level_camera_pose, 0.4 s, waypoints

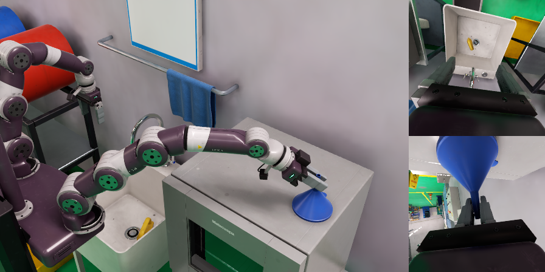R 314 789 856, 82 57 -8, 10 -1 100, 18. L -462 938 1425, 0 100 0, -76 0 65, 94. Camera 2308, 0 59 81, 100 1 0
R578697464582557492510499600018 L385734606500600500424500565094

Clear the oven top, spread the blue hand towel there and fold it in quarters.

R577693464582557492510500600000
